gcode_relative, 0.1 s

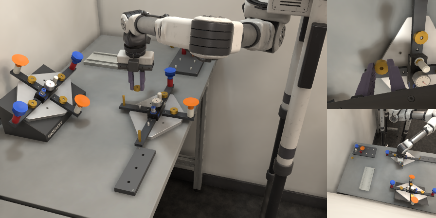R 619 103 937, 0 0 -100, -99 -16 0, 23. Base. Camera 214 1105 1573, 25 -79 -56, -96 -29 -1

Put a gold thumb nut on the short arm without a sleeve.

G91 G1 X-7.7 Y14.4 Z-2.8 A0.1 B0.2 C6.9 S0.0
